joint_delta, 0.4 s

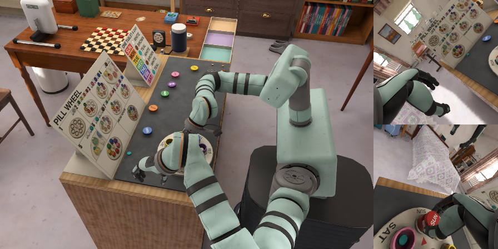R joints 98 29 -54 109 93 -103 80, 471 99 70, 0 -1 -100, 67 74 -1, 34, tips 13 16 104, 17 62 105, 3 63 105. L joints 105 99 -52 116 124 -99 73, 509 300 209, 0 0 -100, -100 7 0, 45, tips 13 -11 105, 18 -69 106, 3 -68 105. Torso joints 114. Camera 325 713 881, 15 -68 -72, -98 -22 1

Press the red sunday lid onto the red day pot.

R493499501503489507494484t501516497i500490498m500495499 L500500500500500500499501t500501500i500500500m500500501
